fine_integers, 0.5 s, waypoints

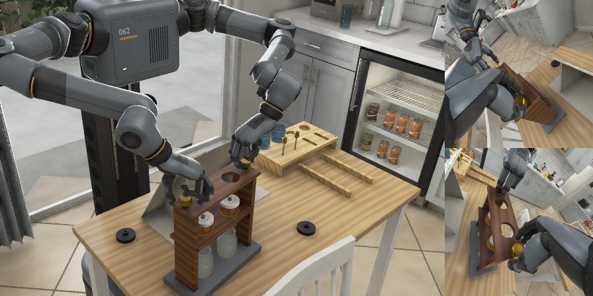R 588 -198 307, 0 0 -100, 53 85 0, 48, tips 17 15 124, 26 79 124, 6 79 125, -13 40 66. L 554 26 305, 0 0 -100, 11 99 0, 21, tips 17 -27 124, 25 -63 124, 6 -64 124, -14 -43 56. Base. Camera 1259 -703 937, -64 58 -51, 66 75 3
58833,-19758,30749,-8661,-30191,27,4792,1683,1464,12356,2646,7883,12446,560,7930,12477,-1313,4041,6632,55380,2637,30495,1690,31351,-25,2073,1704,-2663,12356,2501,-6340,12419,560,-6432,12429,-1358,-4297,5607,0,0,0

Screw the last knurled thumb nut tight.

58600,-19786,30726,1007,-31359,30,4817,1695,1473,12358,2635,7808,12444,560,7936,12473,-1332,4023,6600,55486,2578,30534,1522,31379,-25,588,1976,-5167,11554,2400,-5027,11988,560,-5122,11890,-1338,-4307,5609,-2,2,-3
